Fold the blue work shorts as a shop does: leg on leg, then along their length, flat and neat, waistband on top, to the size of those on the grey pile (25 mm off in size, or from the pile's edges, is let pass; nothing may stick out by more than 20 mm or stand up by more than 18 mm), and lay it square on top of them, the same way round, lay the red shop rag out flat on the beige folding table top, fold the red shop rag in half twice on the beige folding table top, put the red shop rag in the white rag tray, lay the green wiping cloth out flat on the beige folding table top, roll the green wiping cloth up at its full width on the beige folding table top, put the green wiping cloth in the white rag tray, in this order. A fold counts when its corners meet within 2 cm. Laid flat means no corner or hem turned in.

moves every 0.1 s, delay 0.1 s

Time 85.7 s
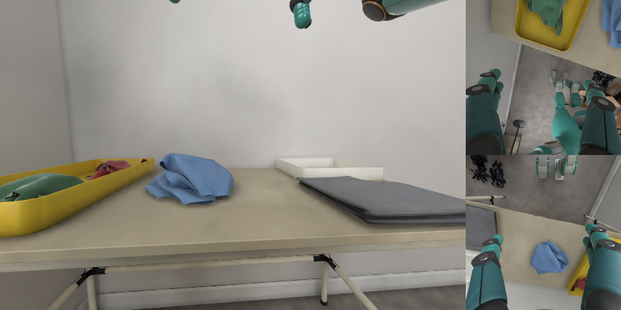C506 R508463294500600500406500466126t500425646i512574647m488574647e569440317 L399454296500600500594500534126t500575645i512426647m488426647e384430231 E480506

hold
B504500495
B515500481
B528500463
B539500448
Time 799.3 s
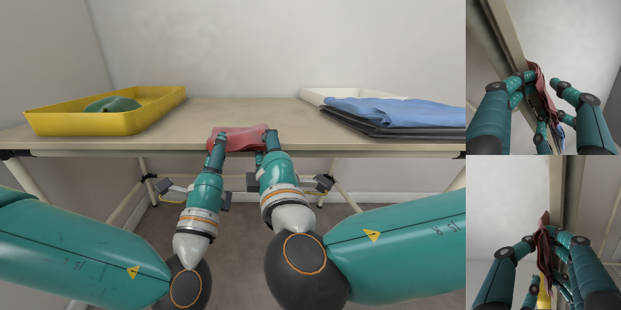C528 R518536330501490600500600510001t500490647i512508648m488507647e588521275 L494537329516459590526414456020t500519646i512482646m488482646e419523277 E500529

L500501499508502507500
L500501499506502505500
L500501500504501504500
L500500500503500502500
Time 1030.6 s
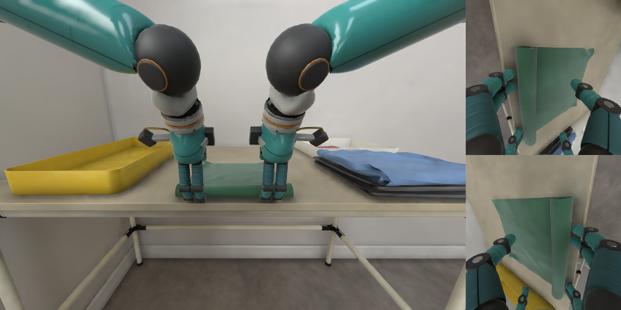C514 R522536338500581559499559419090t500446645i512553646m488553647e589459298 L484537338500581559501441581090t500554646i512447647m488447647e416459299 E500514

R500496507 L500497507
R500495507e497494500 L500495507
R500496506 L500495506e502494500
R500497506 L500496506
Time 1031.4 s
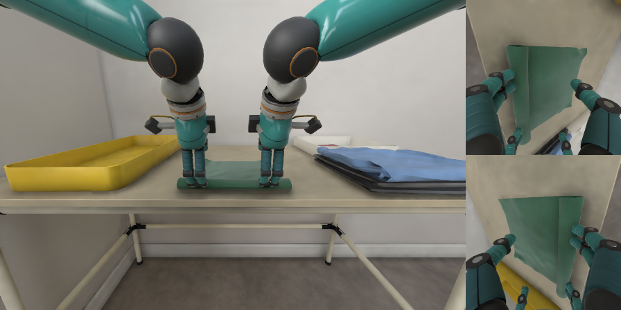C514 R516531342500581559499559419090t500446645i512553646m488553647e583454296 L478531343500581559501441581090t500554646i512447647m488447647e410454297 E500514

R500498507 L500498508
R500498507 L501498507
R500499507 L500499507
R500499507 L500499507
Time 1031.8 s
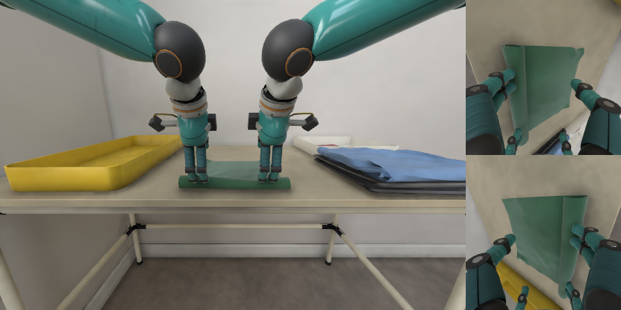C514 R516530346500581559499559419090t500446645i512553646m488553647e583454296 L479531346500581559501441581090t500554646i512447647m488447647e411454297 E500514

R499499506 L500499506
R499499504 L500500505
hold
R500500501 L500500500
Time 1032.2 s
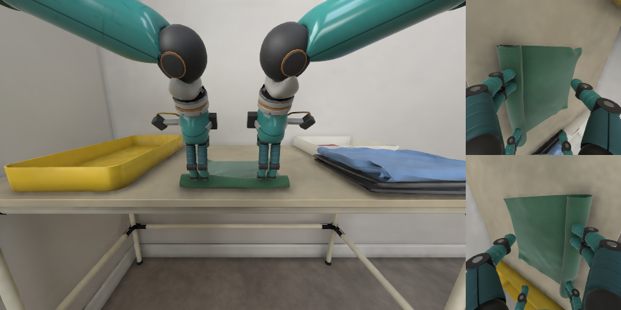C514 R515530348500581559499559419090t500446645i512553646m488553647e582454296 L479530349500581559501441581090t500554646i512447647m488447647e411454298 E500514

hold
hold
R500501502 L500500502
R500501504 L500500505
R500500505 L500500506
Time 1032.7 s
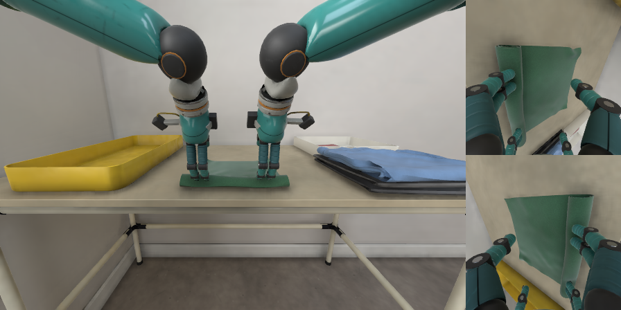C514 R515530349500581559499559419090t500446645i512553646m488553647e582454296 L479530349500581559501441581090t500554646i512447647m488447647e411454298 E500514

R500500506 L500499506
R501498506 L500498505
R501497504 L500497504
R500493501 L500494501
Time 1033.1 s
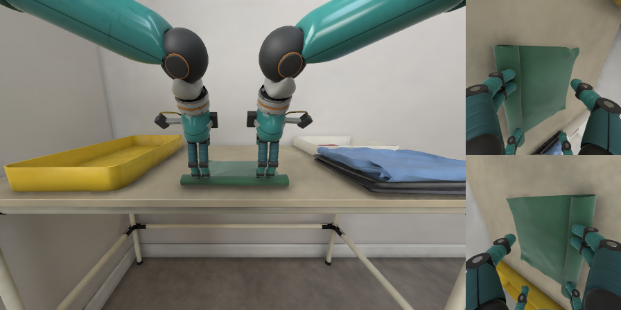C514 R516529351500581559499559419090t500446645i512553646m488553647e582455297 L479530352500581559501441581090t500554646i512447647m488447647e412454298 E500514

R500491498 L500491498
R500494494 L500493494
R500498491 L500497491
R500499489 L500499488
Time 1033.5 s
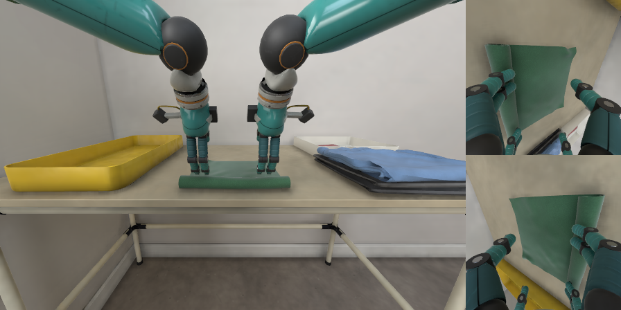C514 R516527350500581559499559419090t500446645i512553646m488553647e583453296 L478527350500581559501441581090t500554646i512447647m488447647e411453297 E500514

R500500487 L500500486
R500500486 L499501486
R500501487 L499502487
R499504488 L500504488
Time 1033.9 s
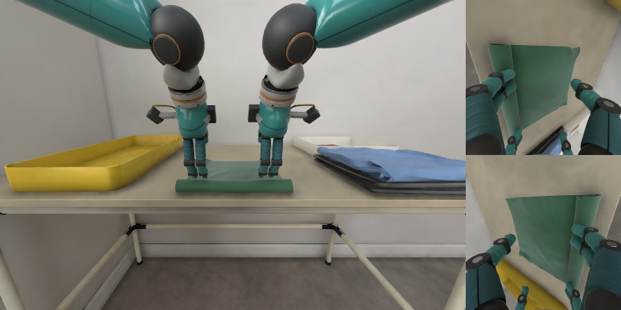C514 R515526344500581559499559419090t500446645i512553646m488553647e584452296 L478527344500581559501441581090t500554646i512447647m488447647e410452297 E500514

R499507489 L500506489
R500508491 L500507491
R500507493 L500506494
L500504497
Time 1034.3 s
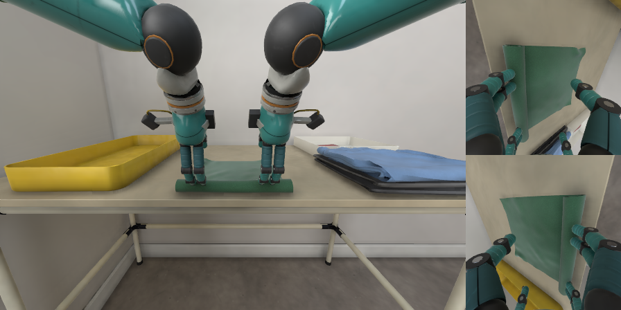C514 R515529340500581559499559419090t500446645i512553646m488553647e584454296 L478529340500581559501441581090t500554646i512447647m488447647e409453297 E500514

hold
hold
hold
R500501496 L500501496
R500502492 L500502492
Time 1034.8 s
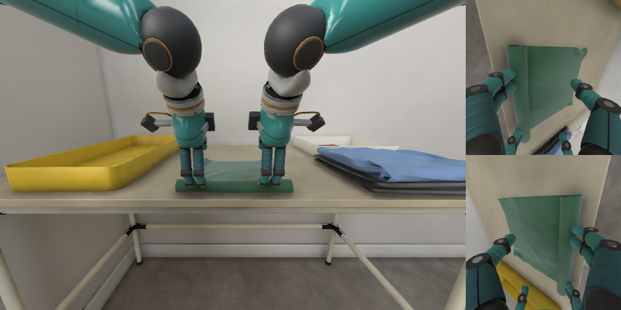C514 R515530339500581559499559419090t500446645i512553646m488553647e584454296 L478530339500581559501441581090t500554646i512447647m488447647e409454297 E500514

R500504492 L500504491
R500505493 L499506493
R500508496 L499508496
R500509500 L500508499
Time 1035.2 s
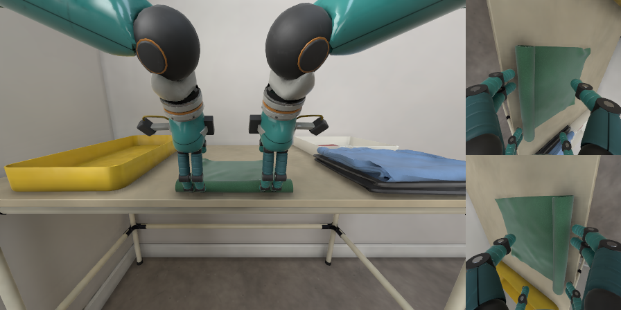C514 R515531336500581559499559419090t500446645i512553646m488553647e584455296 L478532336500581559501441581090t500554646i512447647m488447647e409455297 E500514

R500506503 L501506503
R500502505 L501502506
R500500507 L500500506
R500498507 L500498506
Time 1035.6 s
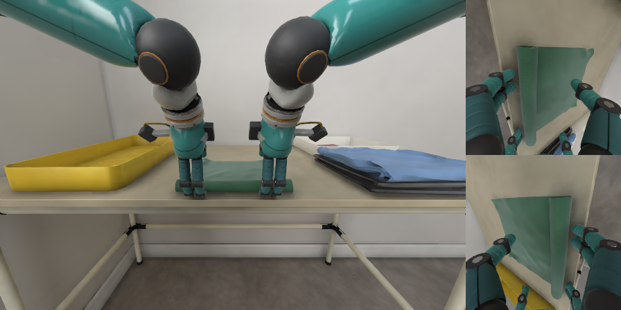C514 R515534337500581559499559419090t500446645i512553646m488553647e583457296 L478534337500581559501441581090t500554646i512447647m488447647e410456298 E500514

R500496507 L500497507e503495500
R500495507e497494500 L500496507
R501496506 L501496506
R500495506 L500495507
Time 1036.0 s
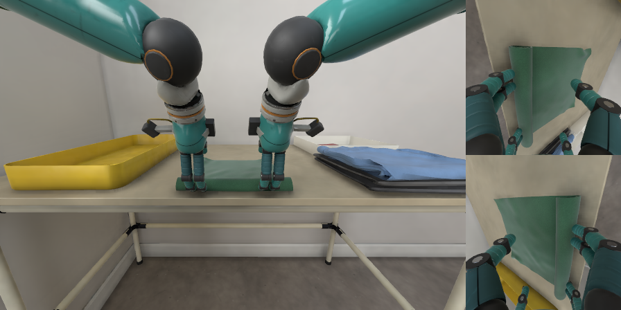C514 R515532340500581559499559419090t500446645i512553646m488553647e583455297 L478532340500581559501441581090t500554646i512447647m488447647e410454298 E500514

R500496506501500500500 L500495507501500500500
R500498506 L500497507502500500500
R501498507502500500500 L500498507503500500500
R500497507504500500500 L500498506503500500500
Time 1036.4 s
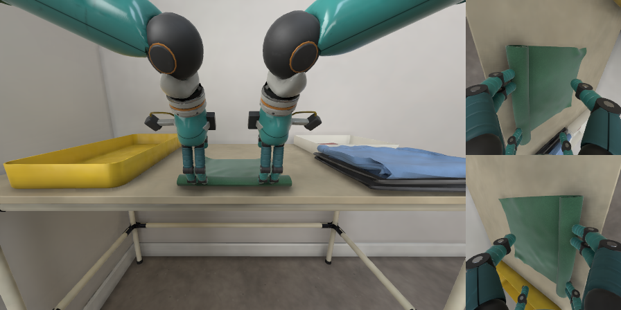C514 R515529343500580559499559420090t500446645i512553646m488553647e583453296 L478529343500580560501440580090t500554646i512447647m488447647e410453298 E500514

R500498506505500500500 L500497506504500500500
R500498506506500500500 L500497507506500500500
R500497506507501500500 L500498506507500500500
R500497506508500500500 L500497505508500500500
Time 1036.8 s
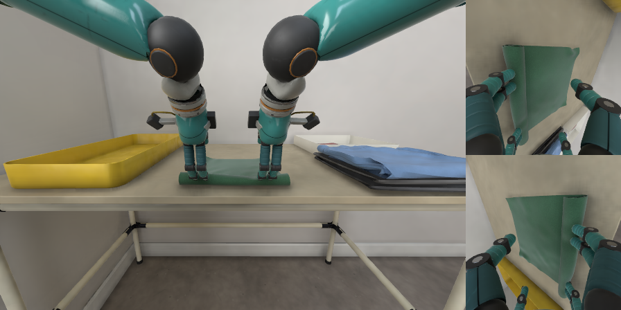C514 R516528346500576565499565424090t500446645i512553646m488553647e583454297 L478528346500576565501435576090t500554646i512447647m488447647e410453298 E500514

R500497506508500500500 L500497506509500500500
R500497506509500500500 L500497507509500500500
R500498506509500500500 L501498507509500500500
R500498506509500500500 L500498506509500500500
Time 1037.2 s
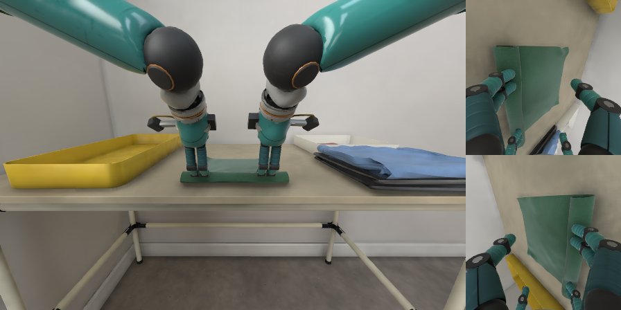C514 R516526349500567574499574433090t500446645i512553646m488553647e582455297 L478527349500567574501426567090t500554646i512447647m488447647e411455298 E500514

R500499505508500500500 L500499505508500500500
R500499503506500500500 L500499504506500500500
R500499502504500500500 L500499502
L500499500501500500500
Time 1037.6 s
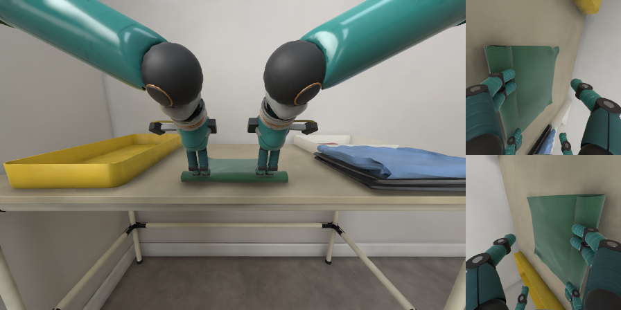C514 R516525351500558581499581442090t500446645i512553646m488553647e582458298 L478526352500558581501419558090t500554646i512447647m488447647e412458299 E500514

L500500500
hold
hold
hold
R500500501502500500500 L500500501503500500500
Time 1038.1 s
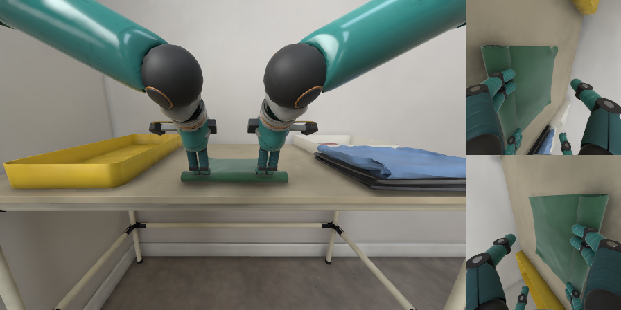C514 R516525351500557582499582443090t500446645i512553646m488553647e581458298 L478526352500557582501418557090t500554646i512447647m488447647e412458299 E500514

R500500502505500500500 L500500502505500500500
R500500503508500500500 L499500502508500500500
R500499504510500500500 L499499503510500500500
R500498504511500500500 L500499504511500500500
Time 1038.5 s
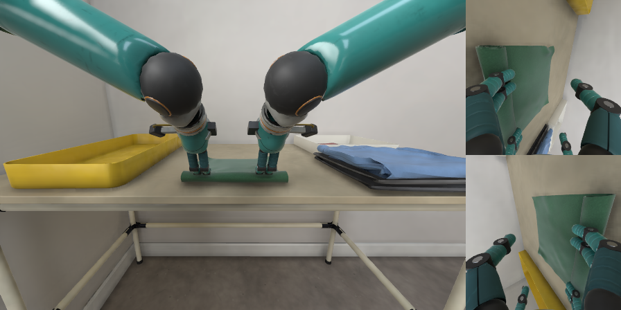C514 R516525352500551586499586449090t500446645i512553646m488553647e581460298 L478525352500551586501414551090t500554646i512447647m488447647e412460300 E500514

R500498504511500500500 L500498505511500500500
R500499504511500500500 L500498505511500500500
R500498505511500500500 L501498505511500500500
R500498505511500499500 L501498506511500500500
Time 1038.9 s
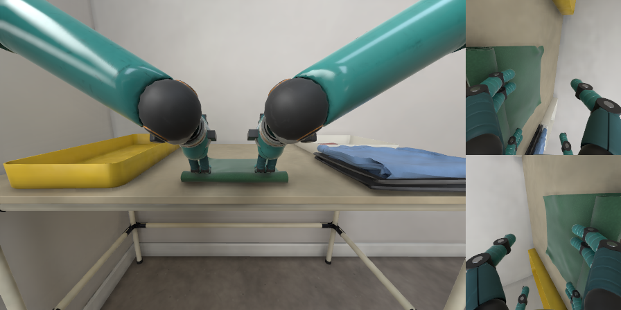C514 R516524354500536593499593464090t500446645i512553646m488553647e579464300 L478524355500536593501407536090t500554646i512447647m488447647e414464301 E500514

R500498506510500500500 L500498506511500500500
R500498507510500500500 L500498507510500499500
R501499509511500500500 L500498508510500500500
R501499509510500500500 L500499509509500500500
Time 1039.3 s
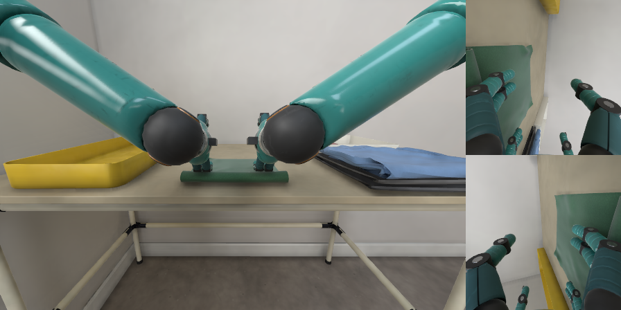C514 R516522357500521598499598479090t500446645i512553646m488553647e577468300 L479523357501521598500402521090t500554646i512447647m488447647e416469301 E500514

R500499509507500500500 L500500509508500500500
R500499509505500500500e494501501 L500499509505500500500
R500500509 L500500508502500500500
R500499509502500500500 L500500508502500500500
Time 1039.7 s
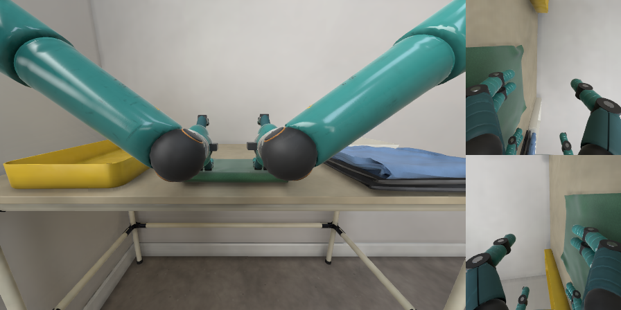C514 R516522361500509600500600491090t500446645i512553646m488553647e575471301 L479522362501510600500400510090t500554646i512447647m488447647e418472302 E500514

R500500509 L500501509502500500500
R500500509501500500500 L500500509
R500499509502500500500 L500500508501500500500
R500500508 L500500507502500500500
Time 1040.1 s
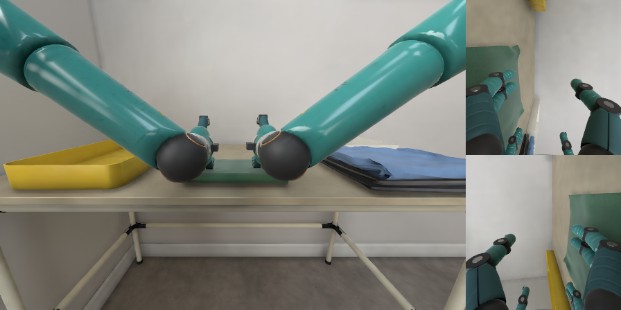C514 R516522365500507600500600493090t500446645i512553646m488553647e574472301 L479523365500507600500400507090t500554646i512447647m488447647e419473302 E500514

R500500506501500500500 L500500506
hold
L500500501
hold
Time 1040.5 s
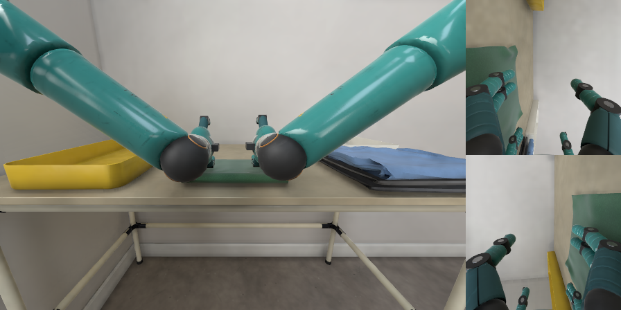C514 R516522368500505600500600495090t500446645i512553646m488553647e573473301 L479523368500505600500400505090t500554646i512447647m488447647e420474302 E500514

hold
R500497500496500500500e500491498 L499497500496500500500e499490498
R500495499492500500500 L499494499492500500500
R500494495489500500500 L500493496489500500500
R500499491486500500500 L500499492486500500500
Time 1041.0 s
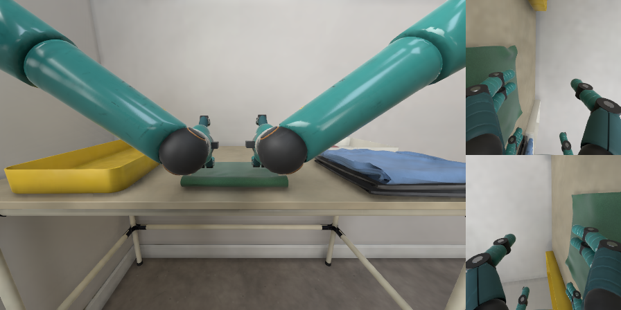C514 R522524369500513599500599487090t500446645i512553646m488553647e580472303 L484524369500513599500401513090t500554646i512447647m488447647e425473303 E500514

R499495489485500500500 L501496490485500500500
R500498486484500500500 L500499485484500500500
R500500483484500500500 L500499482484500500500
R500501483485500500500 L500500481485500500500
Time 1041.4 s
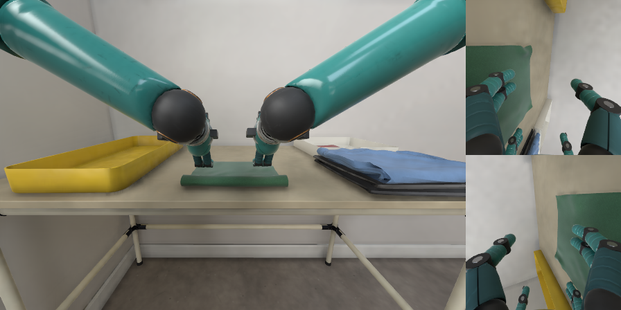C514 R522523364500535593499593465090t500446645i512553646m488553647e584464301 L484524364500536593500407536090t500554646i512447647m488447647e421465302 E500514

R500501483485500500500 L500501482485500500500
R500502483484500500500e504483496 L500501483484500500500
R500503484484500500500 L500502484484500500500
R500503485485500500500 L500503485485500500500
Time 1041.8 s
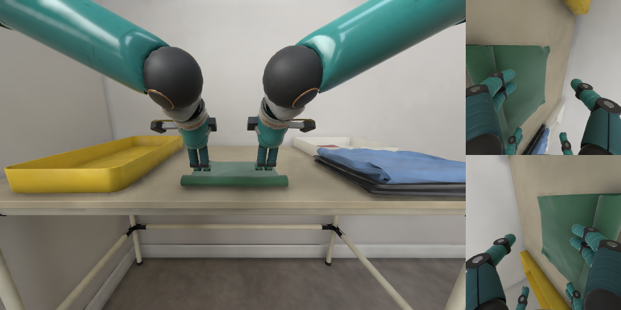C514 R522524356500556583499583444090t500446645i512553646m488553647e587458300 L484525355500557582500418557090t500554646i512447647m488447647e418459300 E500514

R500504486485500500500 L500505487485500500500e498487497
R500505487485500500500 L500506488485500500500
R500508489487500500500 L500508490488500500500
R500512492491500500500 L500511491491500500500
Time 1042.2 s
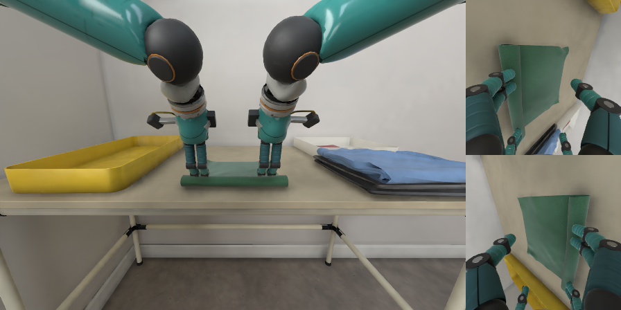C514 R522527349500573568499568427090t500446645i512553646m488553647e588453298 L484527349500573568500432573090t500554646i512447647m488447647e417454299 E500514

R500514494493500500500 L500513494493500500500
R500514496494500500500 L500513497494500500500
R500512499496500500500 L500513500496500500500
R500510501498500500500 L500511501498500500500
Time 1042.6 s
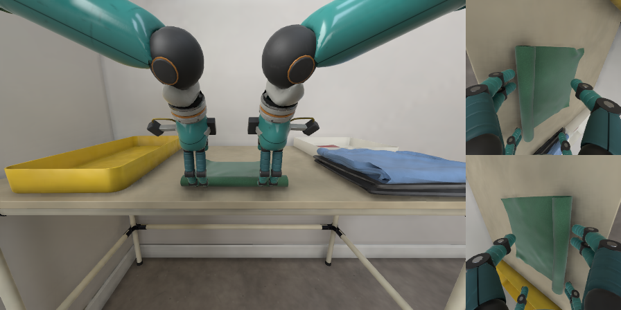C514 R521533347500580560499560420090t500446645i512553646m488553647e588455299 L484533347500580560500440580090t500554646i512447647m488447647e417455299 E500514

R500506503 L500507504499500500500
R500502506 L500502507
R500500508 L500499507
R500498508 L500497507
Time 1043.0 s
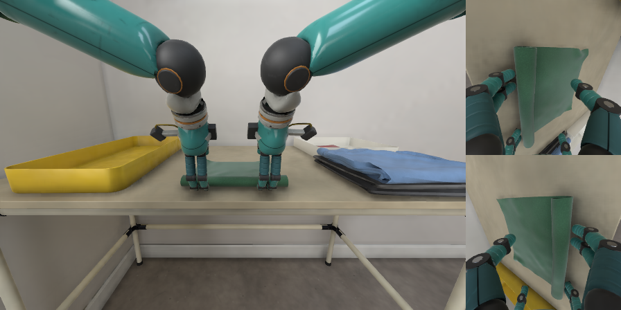C514 R522535348500581559499559419090t500446645i512553646m488553647e587457299 L484536349500581559500441581090t500554646i512447647m488447647e417457300 E500514

R500496507 L500496507
R500495507 L500496507
R500496507 L500495507
R500496508 L500495508
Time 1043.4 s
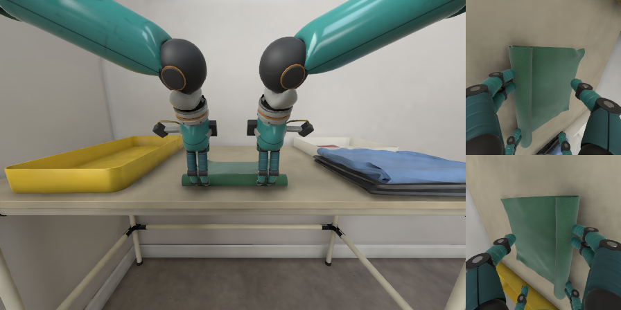C514 R522534352500581559499559419090t500446645i512553646m488553647e587456299 L484534352500581559500441581090t500554646i512447647m488447647e418457300 E500514

R500496508501500500500 L501496508501500500500
R500496507502500500500 L501497507502500500500
R500496507503500500500 L500497507504500500500
R500496508504500500500 L500497507505500500500
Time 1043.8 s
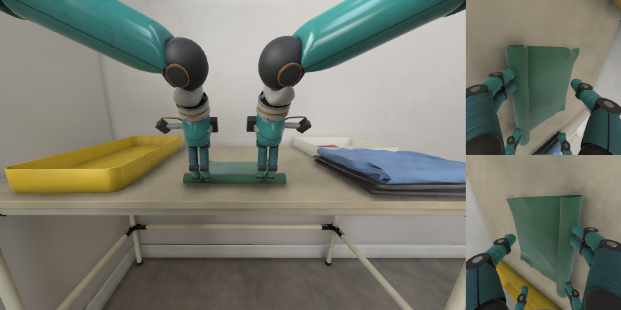C514 R522532355500579561499561421090t500446645i512553646m488553647e587456299 L485532355500579561500439579090t500554646i512447647m488447647e418456300 E500514

R500497508506500500500 L500498506505500501500
R500498507507500500500 L500497507507500500500
R500498506508500500500 L500497507508500500500
R499497507508500500500e497501501 L499497507508500500500
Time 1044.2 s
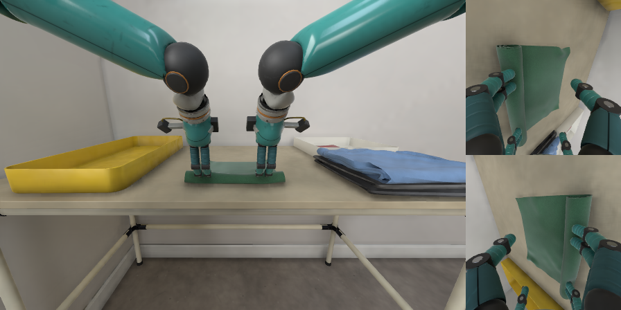C514 R522530359500573568499568427090t500446645i512553646m488553647e587456299 L485531359500573568500432573090t500554646i512447647m488447647e418457300 E500514

R500497507508500500500 L499498507508500500500
R500498507509500500500 L499498507508500500500
R501500505507500500500 L500499506507500500500
R500498504505500500500 L500499504506500500500
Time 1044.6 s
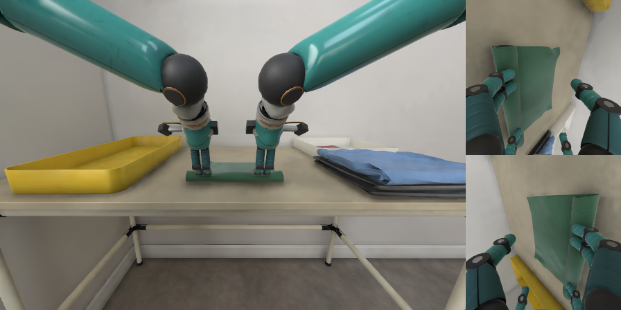C514 R521530362500564576499576436090t500446645i512553646m488553647e586458300 L484530362500565576500424565090t500554646i512447647m488447647e419459301 E500514

R500498502503500500500 L500500502
R500500501
hold
hold
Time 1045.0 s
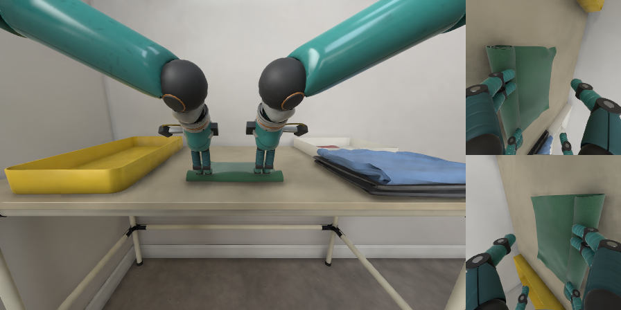C514 R522529363500562579499579438090t500446645i512553646m488553647e586459300 L484530363500562579500421562090t500554646i512447647m488447647e419460301 E500514

R500500502501500500500 L500500502501500500500
R500500504502500500500 L500500504502500500500
R500501505502500500500 L500501505502500500500
R500500505502500500500 L501500506502500500500
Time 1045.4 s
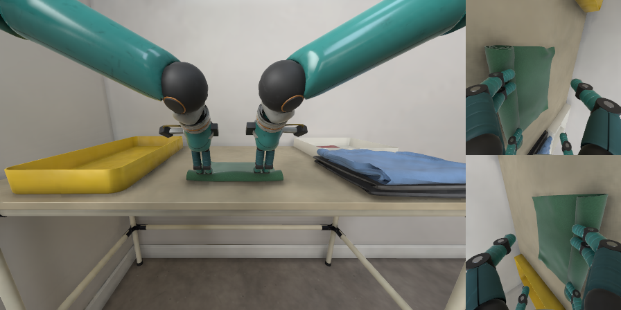C514 R522529364500560580499580440090t500446645i512553646m488553647e586460300 L484530364500560580500420560090t500554646i512447647m488447647e419461301 E500514

R500498505 L501498505
R500496504 L500495503
R500493501499500500500 L500492501499500500500
R500491498497500500500 L500491499497500500500
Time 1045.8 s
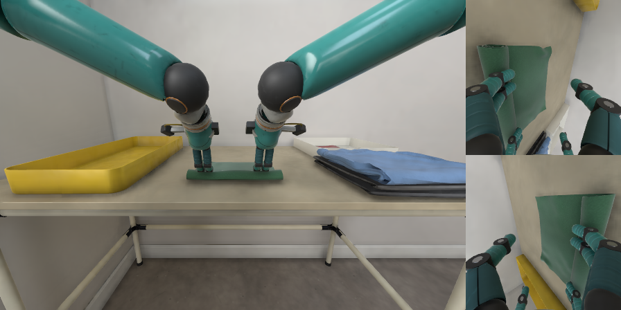C514 R522528366500559581499581441090t500446645i512553646m488553647e585460300 L484528366500560580500420560090t500554646i512447647m488447647e420461301 E500514

R500494494494500500500 L500494495494500500500
R500498491491500500500 L500498491492500500500
R500501488490500500500 L500500488490500500500
R499502485490500500500 L500502485490500500500
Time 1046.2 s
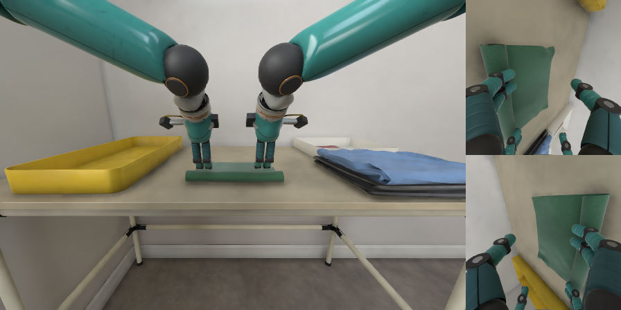C514 R522526362500567574499574433090t500446645i512553646m488553647e586456299 L485527363500567574500426567090t500554646i512447647m488447647e419458300 E500514

R499504485491500500500 L500505485491500500500e498492498
R499506487492500500500 L499507488491500500500
R500507491493500500500 L499507491493500500500
R501506494495500500500 L500506494495500500500
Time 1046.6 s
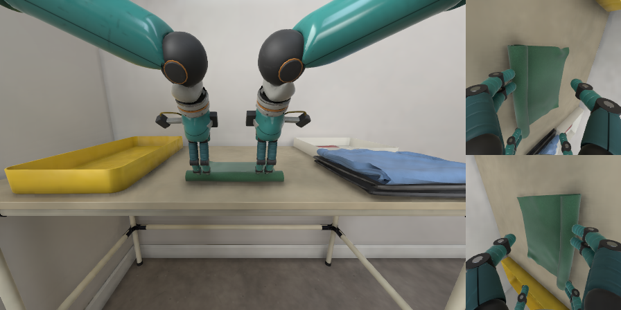C514 R521528356500576565499565424090t500446645i512553646m488553647e587454299 L484529357500577564500436577090t500554646i512447647m488447647e418455300 E500514

R501504497497500500500 L500504496
hold
hold
hold
R500504501 L500504501499500500500
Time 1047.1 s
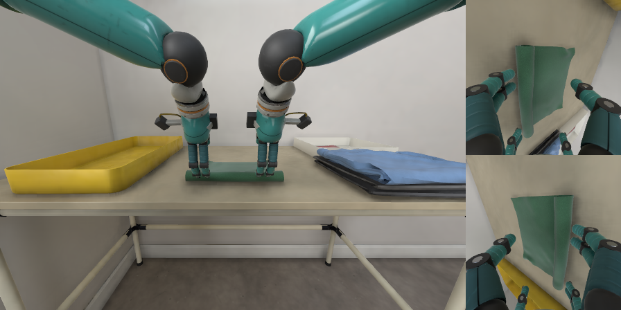C514 R521530355500579562499562421090t500446645i512553646m488553647e587455299 L484530355500579562500438579090t500554646i512447647m488447647e418455300 E500514

R500509501499500500500 L500509501
R500512502498500500500e496503502 L500512502498500500500
R500512502498500500500 L500511503498500500500
R500508503 L500508505
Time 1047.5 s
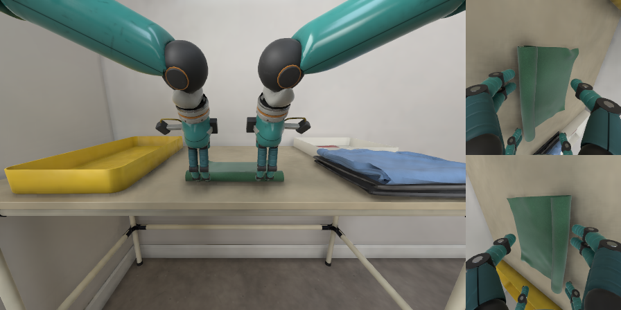C514 R522533355500580560499560420090t500446645i512553646m488553647e586456299 L484534356500580560500440580090t500554646i512447647m488447647e419457300 E500514

R500505505499500500500 L500505506499500500500
R500501507 L500501506
R500498507 L500499507
R500496507 L500497507
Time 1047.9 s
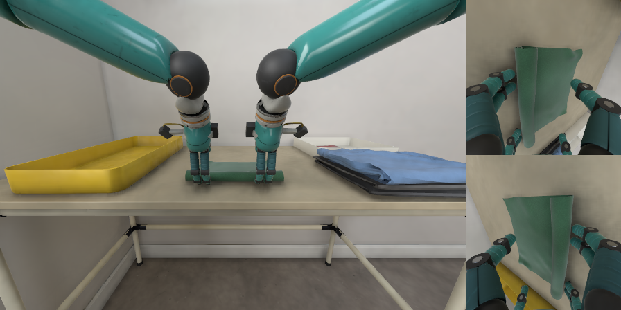C514 R521535357500581559499559419090t500446645i512553646m488553647e585457300 L484536358500581559500441581090t500554646i512447647m488447647e420458301 E500514

R500495507 L500495508
R500495507 L501494508
R500495507 L501495507
R500496507501500500500 L500496507501500500500
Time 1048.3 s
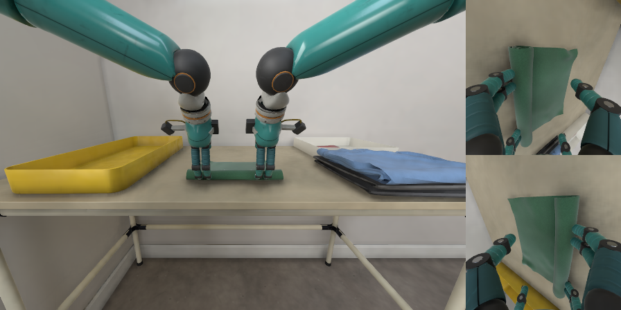C514 R522534361500581559499559419090t500446645i512553646m488553647e585457300 L484534361500581559500441581090t500554646i512447647m488447647e420458301 E500514

R500496508502500500500 L500496507502500500500
R500496508503500500500 L500496508503500500500
R500496508504500500500 L500496508504500500500
R500497508506500500500 L500497507506500500500
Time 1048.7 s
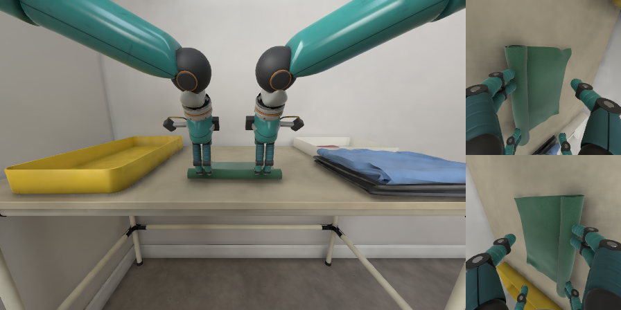C514 R522532364500579561499561421090t500446645i512553646m488553647e584456300 L484532365500579561500439579090t500554646i512447647m488447647e421457301 E500514

R500497507507500500500 L500498507507500500500
R500497507508500500500 L500498507508500500500
R500497507508500500500 L500497507509500500500
R500498507509500500500 L500497507509500500500
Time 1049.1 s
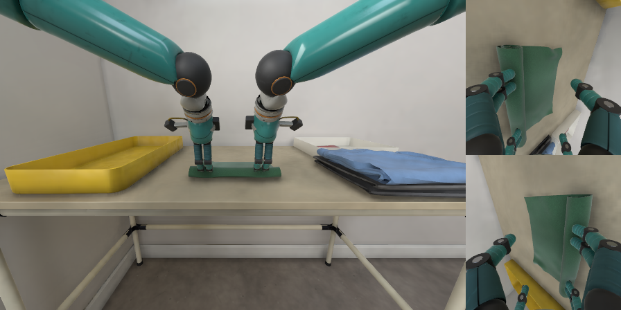C514 R522530368500572569499569428090t500446645i512553646m488553647e584457300 L485531368500573569500431573090t500554646i512447647m488447647e421459301 E500514

R500498507509500500500 L500498507509500500500
R501499508508500500500 L500499508508500500500
R501500509507501500500 L499500508507500500500e502502501
R500500508505500500500 L499500508505500500500
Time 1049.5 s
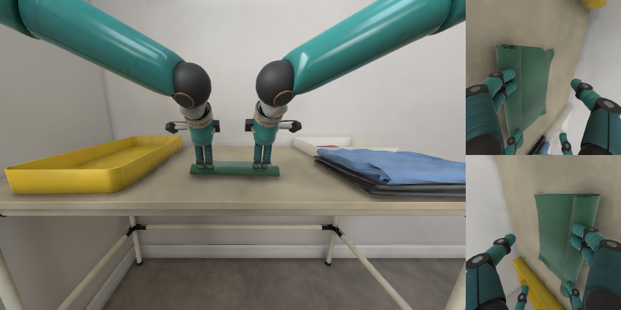C514 R522529371500563578499578437090t500446645i512553646m488553647e584460301 L485529372500563578500422563090t500554646i512447647m488447647e421461302 E500514

R499499506503500500500e497499501 L500499507503500500500
R500495504501500500500 L500495504501500500500
R500491501499500500500 L500492501499500500500m500499499
R500491499496500500500 L500490498496500500500
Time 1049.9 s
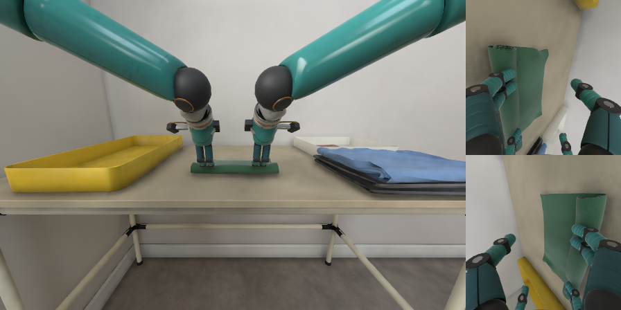C514 R522527374500559581499581441090t500446645i512553646m488553647e583459301 L484528374500559580500420559089t500554646i512448647m488447647e422460302 E500514

R500494496494500500500 L500493494494500500500
R499496490491500500500 L500497489491500500500
R498500484488500500500 L500501484488500500500m500500501
R499503484488500500500 L500504484488500500500
